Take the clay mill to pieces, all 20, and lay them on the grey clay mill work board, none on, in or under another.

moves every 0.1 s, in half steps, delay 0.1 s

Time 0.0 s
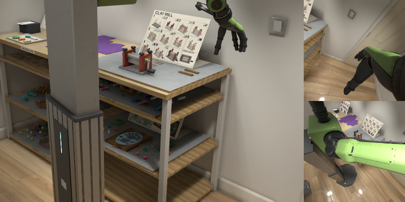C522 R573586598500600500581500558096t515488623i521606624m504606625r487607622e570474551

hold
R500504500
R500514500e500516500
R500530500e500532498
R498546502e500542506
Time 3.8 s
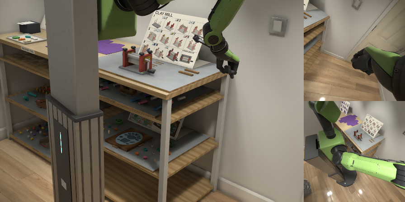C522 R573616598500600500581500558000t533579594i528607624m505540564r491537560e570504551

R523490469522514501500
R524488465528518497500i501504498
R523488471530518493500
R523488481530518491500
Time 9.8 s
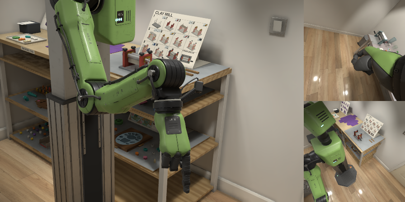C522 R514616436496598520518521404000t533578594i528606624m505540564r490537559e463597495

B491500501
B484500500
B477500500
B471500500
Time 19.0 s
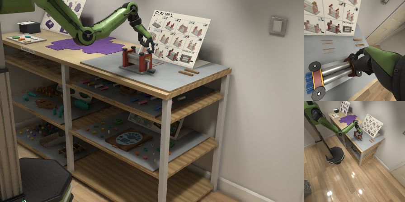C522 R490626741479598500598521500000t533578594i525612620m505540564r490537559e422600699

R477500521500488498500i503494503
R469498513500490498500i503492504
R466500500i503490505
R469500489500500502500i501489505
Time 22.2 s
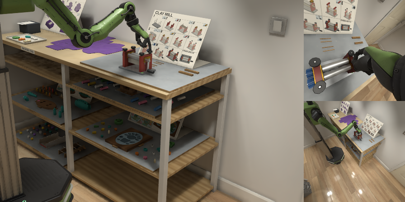C522 R487625739479598501598521495000t533578594i528610622m505540564r490537559e421602696

hold
R500498502
hold
hold
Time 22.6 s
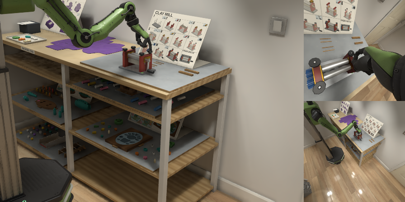C522 R487625739479598501598521495000t533578594i529610621m505540564r490537559e421602696

R500500502
hold
R504500504
R514500509500498500500i501500500
R519500517500494500500
R515500523500490500500i502501500
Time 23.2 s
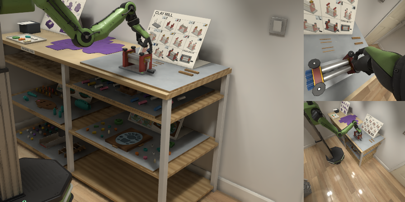C522 R489625739479598501598521496000t533578594i527609621m505540564r490537559e421601697

R503500528500486500500
R491500528500484500500
R481502525500486500500i504497501
R473500517500488500500
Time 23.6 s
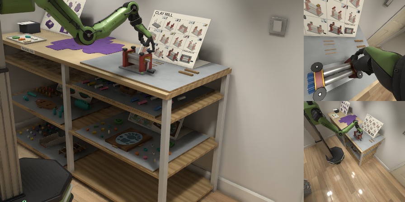C522 R491625743479598499598521504000t533578594i527615619m505540564r490537559e422600700

R468500505
R470502493i499494503
R477502485500504500500i498493503
R485502479500510500500
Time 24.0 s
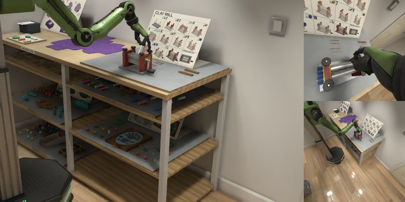C522 R485625745480598498597520509000t533578594i533612621m505540564r490537559e419602700

R495500474500514502500
R505500474500516502500i496499501
R517498481500514500500i498501500
R523500487500510500500i497501500
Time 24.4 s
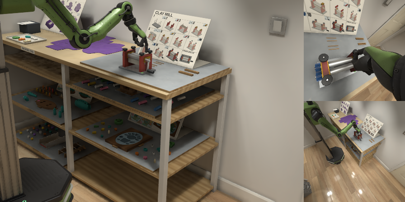C522 R484625741479598500598521501000t533578594i530605623m505540564r490537559e418604696

R526500497500506500500
R526500507500500500500i499503499
R523498515500494500500i501503498
R515498521500490500500i502505498
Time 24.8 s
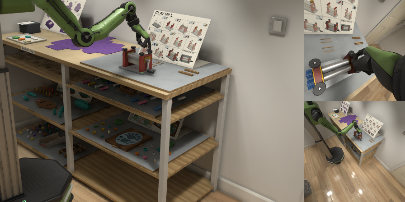C522 R488625739479598501598521496000t533578594i526603624m505540564r490537559e421601697

R505498528502488498500i503506498
R495498532502484498500i506507497
R481498531500484500500i507504498
R471498523500488500500i506499500
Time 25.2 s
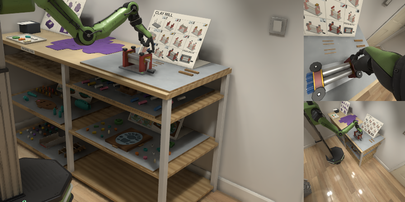C522 R491625743479598499598521503000t533578594i525614620m505540564r490537559e422600700

R468500507500492500500i504498500
R472500493500498500500i501497501
R477500483500504500500
R485502479500510500500
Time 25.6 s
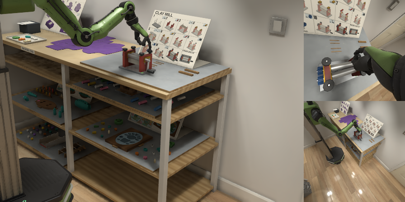C522 R485625745479598498597521509000t533578594i533615618m505540564r490537559e420602700

R495502474500514500500i498496502
R505500472500516502500i495495503
R517500469498516502500i491496503
R527502473498514502500i488498502
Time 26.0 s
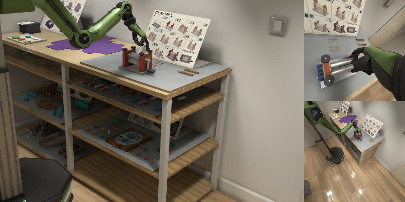C522 R483625743480598500598520503000t533578594i540610620m505540564r490537559e418604697

R533506480i489504500
R536504498i495508498
R529500515500498500500i496504499
R515498523500492500500i498503499
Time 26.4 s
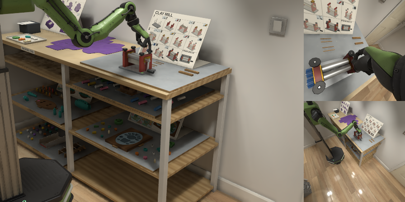C522 R489625739479598501598521497000t533578594i527606623m505540564r490537559e421601697

R501498526500488498500i499503499
R493498526502486498500i502503499
R485498525500486500500i504500500
R475498521500488500500i505498501
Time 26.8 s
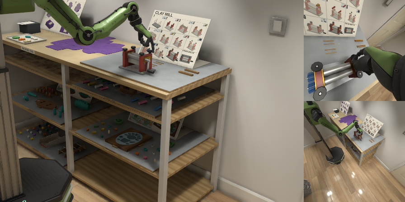C522 R490625743479598499598521503000t533578594i521614620m505540564r490537559e422600700

R467498512i505495502
R464498498i504492504
R471498483500504500500i502488505
R481500473500508500500i500487505
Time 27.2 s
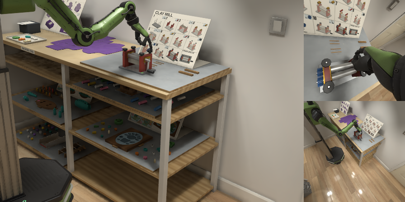C522 R486625746479598498597521508000t533578594i530619617m505540564r490537559e420602700

R493502470498512500500i497490504
R505502468498516502500i497494502
R517502473500516502500i498499500
R523500485500512500500i498502499
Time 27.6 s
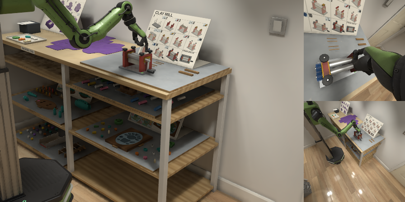C522 R484625741479598500598521501000t533578594i530605623m505540564r490537559e419603697

R520500497500506500500i498503499
Ri498504499
R504500500i500506498
Ri501507498
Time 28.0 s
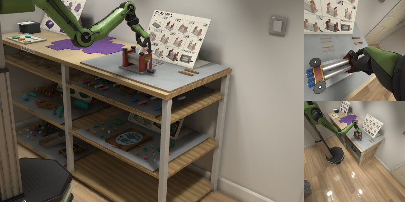C522 R487625739479598501598521496000t533578594i527605623m505540564r490537559e421602696

Ri501506498
R504498504i501501500
R512500509500498500500
R517500515500494500500i501499501
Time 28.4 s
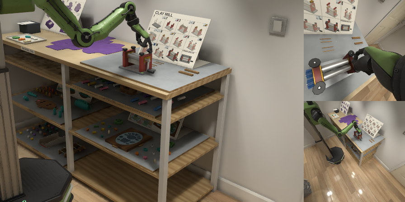C522 R488625739479598501598521496000t533578594i528611621m505540564r490537559e421602696

R515500521500490500500i502500500
R505500528500488500500
R493500530500486500500i504500500
R481500525500486500500
